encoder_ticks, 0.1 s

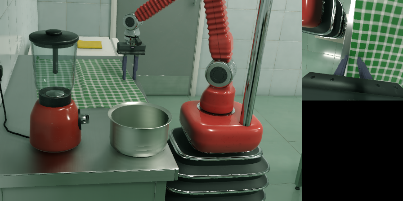R joints 30 8 121 1 50 -125, 399 -213 13, 2 1 -100, 100 8 2, 38. Camera 690 1697 693, -19 -90 -38, -98 18 7
2388,2138,3426,2059,2621,627,38

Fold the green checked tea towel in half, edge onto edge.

2384,2144,3421,2056,2626,633,31
